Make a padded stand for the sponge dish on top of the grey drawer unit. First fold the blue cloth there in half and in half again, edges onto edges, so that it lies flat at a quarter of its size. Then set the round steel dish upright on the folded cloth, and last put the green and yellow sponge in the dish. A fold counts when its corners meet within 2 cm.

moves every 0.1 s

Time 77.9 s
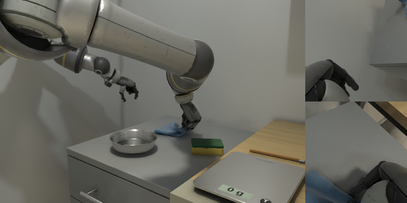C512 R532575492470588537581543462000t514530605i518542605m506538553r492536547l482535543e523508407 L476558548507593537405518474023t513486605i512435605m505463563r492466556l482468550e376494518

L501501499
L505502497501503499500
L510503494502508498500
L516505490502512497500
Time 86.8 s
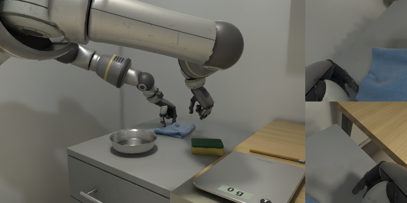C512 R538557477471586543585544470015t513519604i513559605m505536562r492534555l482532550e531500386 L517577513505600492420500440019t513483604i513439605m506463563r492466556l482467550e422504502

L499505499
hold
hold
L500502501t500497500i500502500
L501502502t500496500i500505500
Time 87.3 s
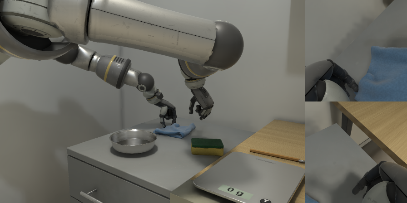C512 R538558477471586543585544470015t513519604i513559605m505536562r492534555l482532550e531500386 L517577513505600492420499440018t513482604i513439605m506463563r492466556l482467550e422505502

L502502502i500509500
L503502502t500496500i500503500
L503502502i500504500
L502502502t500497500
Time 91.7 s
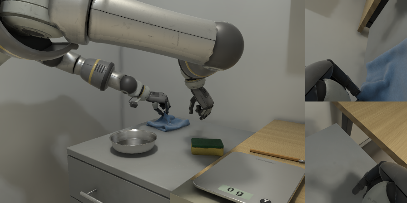C512 R538558477471586543585544470015t513519604i513559605m505536562r492534555l482532550e532500386 L513569526532586539405531508000t513469604i514455606m506464561r492466554l482467549e405508509

L500499495500494497500
L500499495500494497500
L499499494499494496500
L499500494499494496500
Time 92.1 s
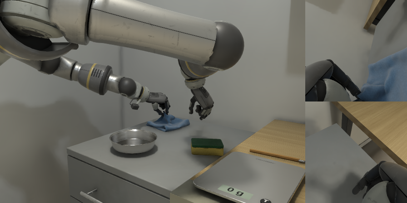C512 R538558477471586543585544470015t513519604i513559605m505536562r492534555l482532550e532500386 L513569524533585541407537499000t513469604i514455606m506464561r492466554l482467549e402515508

L500499494499494496500
L501499494499494496500
L500499494499494496500
L500500495500494496500
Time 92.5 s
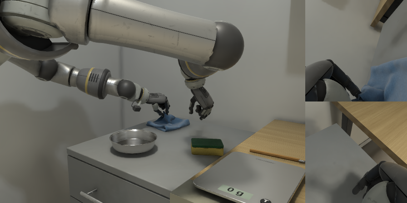C512 R538558477471586543585544470015t513519604i513559605m505536562r492534555l482532550e532500386 L513568521534584542409541491000t513469604i514455606m506464561r492466554l482467549e401521505

L500499495500494496500
L500499494499494497500
L499499494499494497500
L500499494499494496500
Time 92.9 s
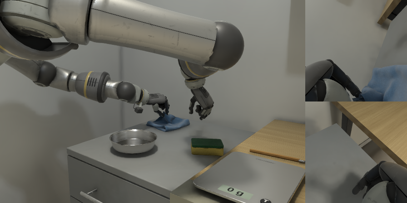C512 R538558477471586543585544470015t513519604i513559605m505536562r492534555l482532550e532500386 L513568519534583545413546481000t513469604i514455605m506464561r492466554l482467549e400525502

L500499494499494496500e501507495
L500499495500495497500
L500499496500496497500
hold
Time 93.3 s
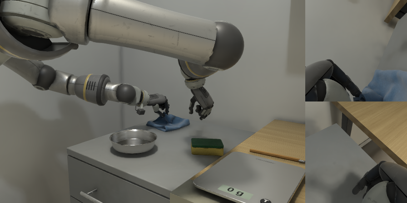C512 R538558477471586543585544470015t513519604i513559605m505536562r492534555l482532550e532500386 L513567517535581547417550475000t513469604i514455605m506464561r492466554l482467549e401528500

hold
hold
L500501503498500502500
L501501505496501504500
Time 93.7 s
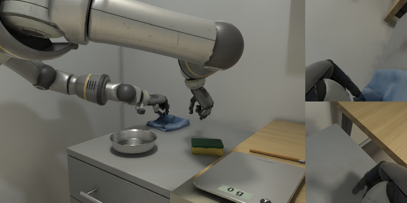C512 R538558477471586543585544470015t513519604i513559605m505536562r492534555l482532550e532500386 L513568517534582546417549474000t513469604i514455605m506464561r492466554l482467549e401528500

L502501507495501505500
L502501507494501505500
L502502506494502504500
L502501507495502504500
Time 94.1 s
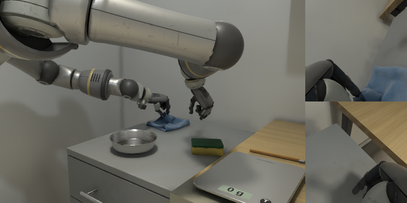C512 R538558477471586543585544470015t513519604i513559605m505536562r492534555l482532550e532500386 L514569520529588537413540472000t513469604i514455605m506464561r492466554l482467549e403524502

L501501507495501505500
L502500507494501505500
L502501506494502505500
L502501506495502504500
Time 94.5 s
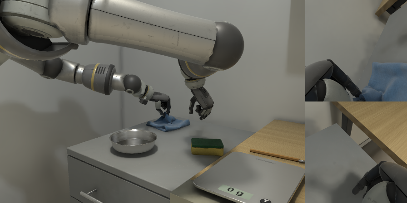C512 R538558477471586543585544470015t513519604i513559605m505536562r492534555l482532550e532500386 L514569523524592530410532471000t513469604i514455605m506464561r492466554l482467549e406519504

L502501506495502504500
L501501506494501505500
L501502505494501505500
L502502505495501504500
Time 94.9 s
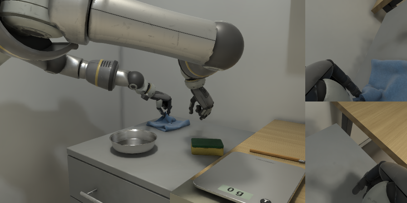C512 R538558477471586543585544470015t513519604i513559605m505536562r492534555l482532550e532500386 L515570525517596521407523471000t513469604i514455605m506464561r492466554l482467549e409514505

L501502505496501504500
L501502504496501503500
L501503504496501502500e507492500
L501503504497500502500
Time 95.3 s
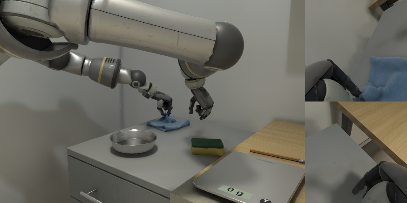C512 R538558477471586543585544470015t513519604i513559605m505536562r492534555l482532550e532500386 L515571527513598515406517471000t513469604i514455605m506464561r492466554l482467549e412511505

L501502504497500503500
L501504503496500503500
L502504504496500502500
L501504504497500502500
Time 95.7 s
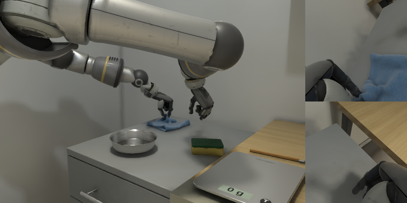C512 R538558477471586543585544470015t513519604i513559605m505536562r492534555l482532550e532500386 L516573528509599510405512470000t513469604i514455605m506464561r492466554l482467549e415510504

L501503503497501502500
L501503503496501502500
L501504503496500503500
L501504503497500503500
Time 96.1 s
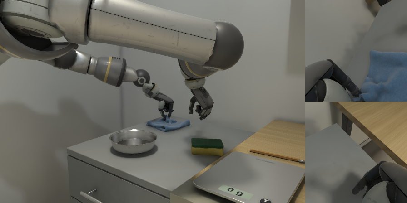C512 R538558477471586543585544470015t513519604i513559605m505536562r492534555l482532550e532500386 L516574529506600505405508470000t513469604i514455605m506464561r492466554l482467549e418510502

L501503502497500502500
L500503502497500502500
L500502501
hold
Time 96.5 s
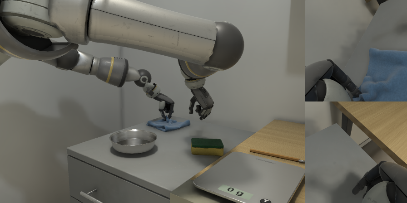C512 R538558477471586543585544470015t513519604i513559605m505536562r492534555l482532550e532500386 L516575530504600501405504471000t513469604i514455605m506464561r492466554l482467549e421510500

hold
Lt500500501
Lt500503501i500497500r500500501l500500501
Lt500507500i499491500m499500501
Lt500510500i499487500r500500501
Li499489500
